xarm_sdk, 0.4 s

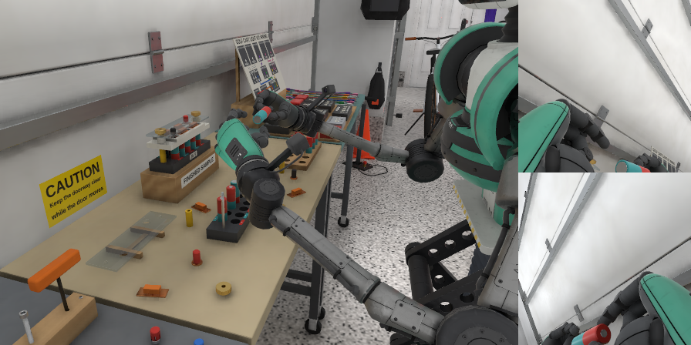R 489 -59 1089, 0 100 0, 82 0 57, 6, tips 15 31 124, 16 60 125, 7 45 63, -10 42 56, -22 41 51. L 490 42 1089, 0 -100 0, -82 0 -57, 21, tips 15 -22 124, 15 -72 126, 7 -43 74, -10 -41 66, -22 -39 59. Base. Camera 278 766 1298, 24 -89 -38, -96 -27 0
right.set_servo_cartesian([489.5, -59.0, 1089.5, 90.1, -55.1, -180.0])
right.set_gripper_position(57)
right.move_thumb(15.4, 30.9, 123.9)
right.move_index(15.5, 60.2, 125.1)
right.move_middle(7.0, 44.6, 63.1)
right.move_ring(-9.9, 42.0, 56.2)
right.move_little(-21.6, 41.5, 51.1)
left.set_servo_cartesian([489.5, 42.4, 1089.3, -90.2, -55.3, -179.6])
left.set_gripper_position(182)
left.move_thumb(14.8, -22.2, 124.5)
left.move_index(15.4, -72.0, 125.9)
left.move_middle(6.6, -43.5, 73.9)
left.move_ring(-9.9, -40.8, 66.3)
left.move_little(-21.6, -39.0, 59.3)
base.move(0.0, 0.0, 0.0)

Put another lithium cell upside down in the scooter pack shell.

right.set_servo_cartesian([489.2, -59.6, 1089.4, 90.2, -55.1, -180.1])
right.set_gripper_position(0)
right.move_thumb(18.4, 58.6, 112.4)
right.move_index(21.5, 32.5, 112.1)
right.move_middle(6.9, 44.6, 63.0)
right.move_ring(-10.4, 41.5, 56.7)
right.move_little(-21.0, 40.6, 51.8)
left.set_servo_cartesian([490.5, 30.2, 1087.6, -87.7, -54.8, -182.6])
left.set_gripper_position(185)
left.move_thumb(14.7, -22.3, 124.5)
left.move_middle(6.6, -43.5, 74.1)
left.move_ring(-9.9, -40.7, 65.8)
left.move_little(-21.2, -39.1, 58.9)
base.move(0.0, -0.1, 0.0)
